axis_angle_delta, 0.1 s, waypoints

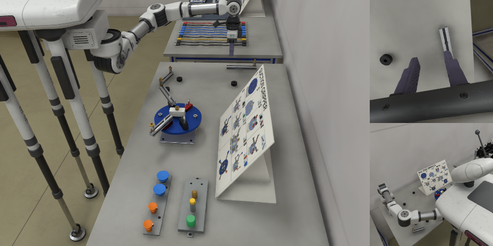R 775 277 119, 0 0 -100, 15 99 0, 40. Base. Camera 607 -1133 820, -5 77 -63, 100 2 -5

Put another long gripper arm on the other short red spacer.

position: 2.4 2.8 -4.1; rotation: 0.15 -0.05 0.99 3.2; gripper: 3.9
base: 0.0 0.0 0.0
